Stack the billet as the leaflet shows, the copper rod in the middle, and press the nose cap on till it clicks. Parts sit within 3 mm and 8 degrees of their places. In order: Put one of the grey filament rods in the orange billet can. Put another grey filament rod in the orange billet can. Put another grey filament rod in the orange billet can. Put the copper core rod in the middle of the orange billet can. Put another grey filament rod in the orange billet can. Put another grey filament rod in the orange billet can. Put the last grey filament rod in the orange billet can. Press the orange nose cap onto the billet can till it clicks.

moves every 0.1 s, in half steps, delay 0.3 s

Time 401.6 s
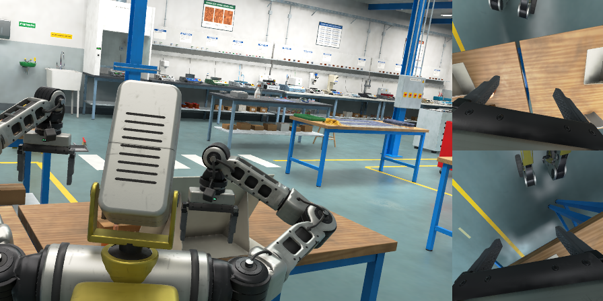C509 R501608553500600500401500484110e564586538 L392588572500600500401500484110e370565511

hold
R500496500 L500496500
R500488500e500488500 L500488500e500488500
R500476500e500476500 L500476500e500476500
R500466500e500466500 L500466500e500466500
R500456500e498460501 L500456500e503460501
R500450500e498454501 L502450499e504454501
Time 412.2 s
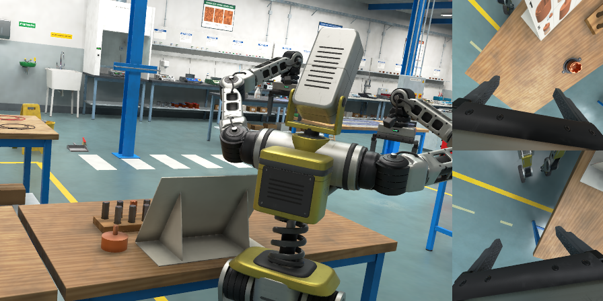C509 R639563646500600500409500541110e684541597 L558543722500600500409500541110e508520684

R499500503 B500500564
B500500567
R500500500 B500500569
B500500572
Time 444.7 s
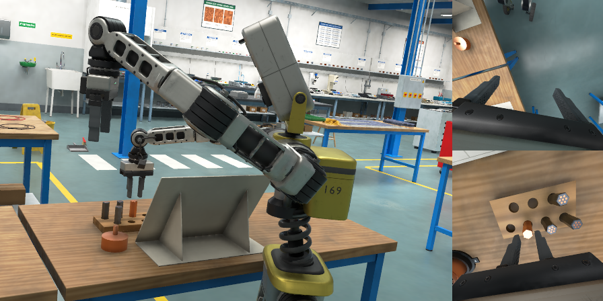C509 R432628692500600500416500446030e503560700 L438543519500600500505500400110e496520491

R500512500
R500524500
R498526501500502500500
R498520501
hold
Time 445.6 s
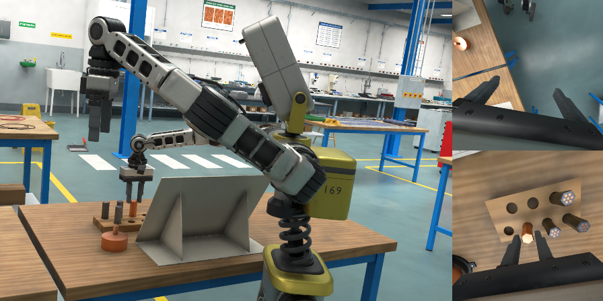C509 R432633692500600500416500446030e502562699 L438543519500600500505500400110e496520491

hold
hold
hold
R500496500
R500476500
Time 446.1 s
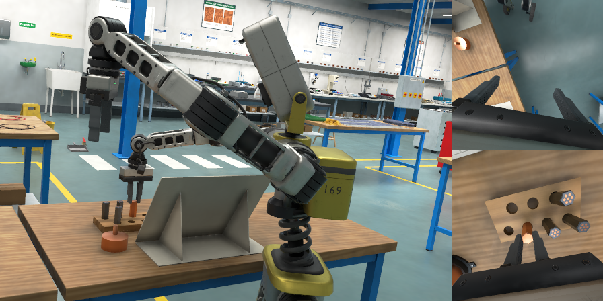C509 R432633692500600500416500446022e502562699 L438543519500600500505500400110e496520491

R503452501
R510430511
R525420530
R540432552
R552454567
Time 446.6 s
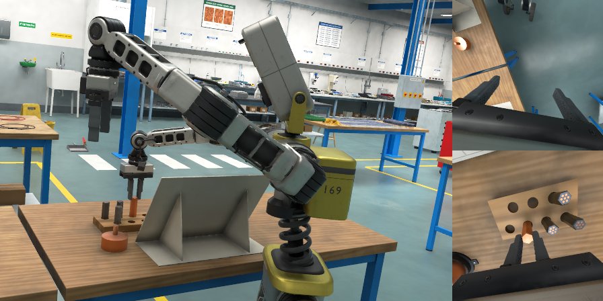C509 R432628692500600500416500446022e503560700 L437543519500600500505500400110e496520491

R561472575
R563480576
R564482578500502500500
R564484578
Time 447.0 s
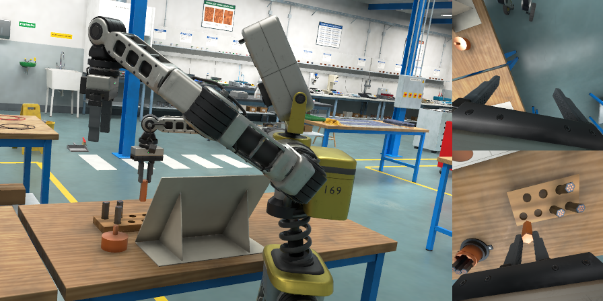C509 R440614702500600500416500446022e513556706 L438543519500600500505500400110e496520491

R562488579
R560488579
R559488582499502498500
R559488584
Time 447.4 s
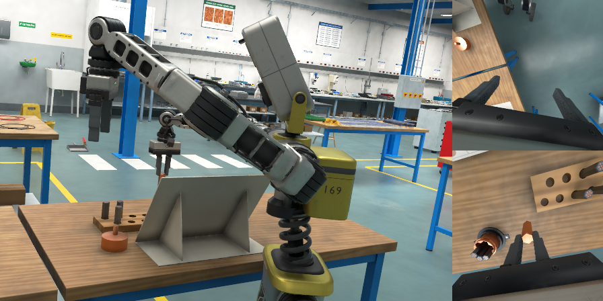C509 R454611720500600500415500447022e526555711 L438543519500600500505500400110e496520491

R562490580
R561492575
R553498565
R543502553
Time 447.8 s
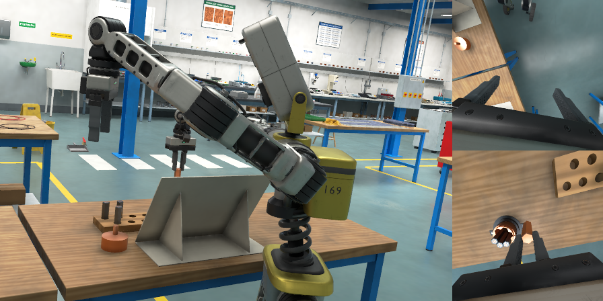C509 R467608738500600499415500448022e535555713 L438543519500600500505500400110e496520491

R529502537
R518500523
R510500511
hold
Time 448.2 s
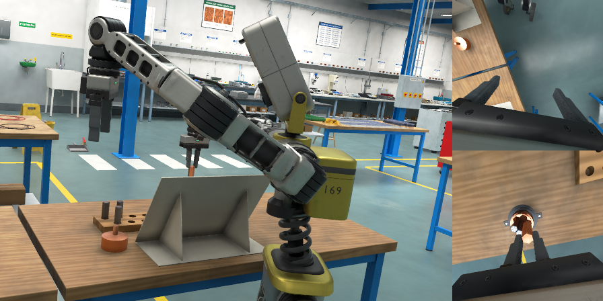C509 R479608752500600499415500448022e539555713 L438543519500600500505500400110e496520491

hold
hold
R501508497
R501518497503500501500
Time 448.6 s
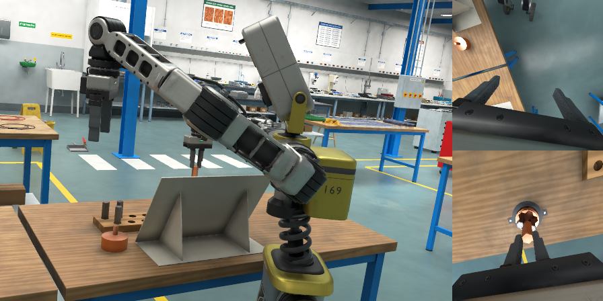C509 R482608755500600500415500448022e540555713 L438543519500600500505500400110e496520491

R501528497
R501536497
R500536500
R498534501
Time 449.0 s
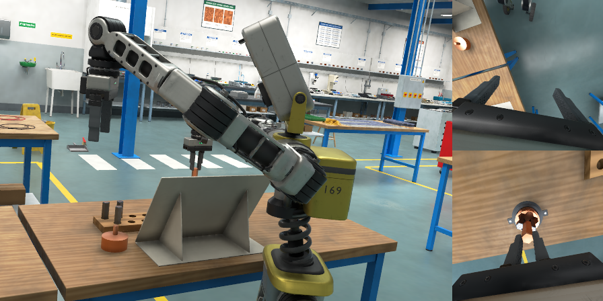C509 R482611755500600501415500448022e541555713 L438543519500600500505500400110e496520491

R501540502
R501548504
R501540502
R500524500
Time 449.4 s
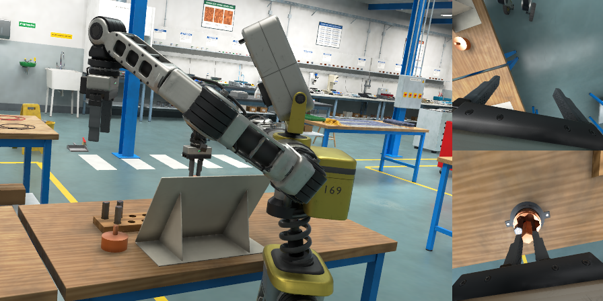C509 R482620755500600501415500448022e540556713 L438543519500600500505500400110e496520491

R500508500
R500500500
hold
hold
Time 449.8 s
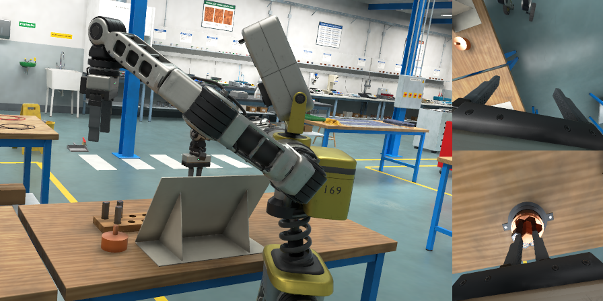C509 R482628756500600501415500448022e538556713 L438543519500600500505500400110e496520491

R500500500500502500515
R500500500500502500508
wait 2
R500490500
R502474499
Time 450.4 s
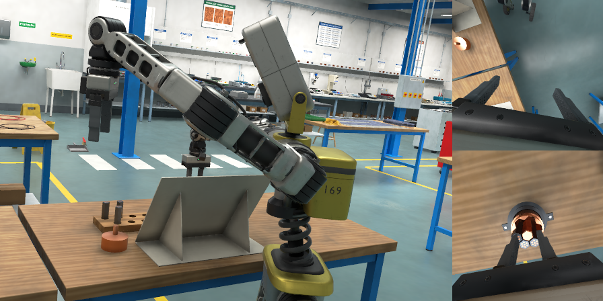C509 R482628756500600501414500449035e538556713 L438543519500600500505500400110e496520491

R489462487
R468458462500502500500
R448468437500504500500
R435488425500508500500
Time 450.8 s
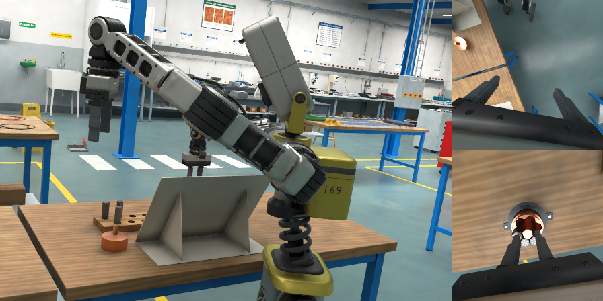C509 R482625756500600501414500448030e539556713 L438543519500600500505500400110e496520491

R429504418500510500500
R428508416499510498500
R428508414497510499500
R426508417498512501500
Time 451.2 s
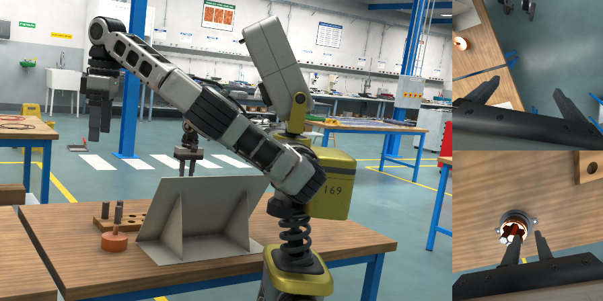C509 R472619743499600501413500451030e537556713 L438543519500600500505500400110e496520491

R427508419500512500500
R428508416500512500500
R430508416498512501500
R431506419498512501500e434504471
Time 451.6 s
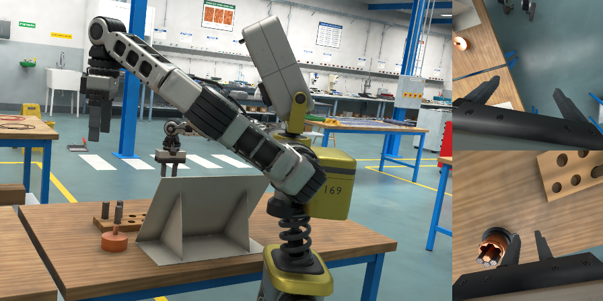C509 R456621725500600500409500459030e526558711 L438543519500600500505500400110e496520491

R429506420500510500500e434498465
R429506418501510502500
R429510420501508502500
R434516427500508500500
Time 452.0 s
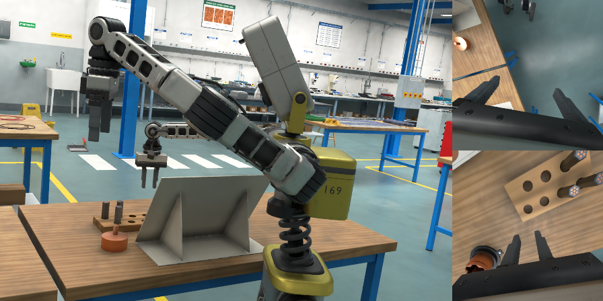C509 R440622707501600500405500468030e512559705 L438543519500600500505500400110e496520491

R448520444
R472520467
R489516487
hold
